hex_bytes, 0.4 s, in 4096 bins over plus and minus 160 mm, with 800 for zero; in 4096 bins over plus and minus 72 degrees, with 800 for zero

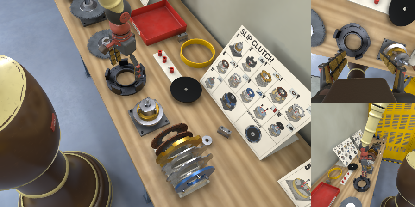R -119 822 685, 0 100 -1, 71 -1 -71, 113. Base. Camera 962, 0 84 54, 100 0 0

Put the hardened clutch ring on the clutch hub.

8C27168CB8018097CF248800800800
